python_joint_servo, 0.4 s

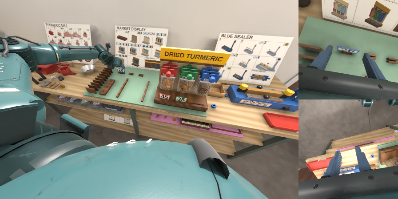R joints 130 70 -96 108 -66 115 32, 357 -346 332, 0 0 -100, -18 98 0, 34. L joints 100 67 -120 78 75 -35 36, 602 514 83, 63 14 -77, 21 -98 -1, 72. Torso joints 352. Base. Head 25 49. Camera 100 33 477, 59 27 -76, 42 -91 0
right.servo_j([2.271, 1.225, -1.684, 1.886, -1.153, 2.004, 0.557])
right.gripper.move(0.034)
left.servo_j([1.738, 1.164, -2.093, 1.355, 1.303, -0.604, 0.626])
left.gripper.move(0.072)
torso.move(0.352)
base.move(0.000, 0.000, 0.000)
head.move(0.434, 0.858)

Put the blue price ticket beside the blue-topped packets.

left.servo_j([1.635, 1.088, -2.081, 1.228, 1.365, -0.513, 0.587])
head.move(0.436, 0.856)
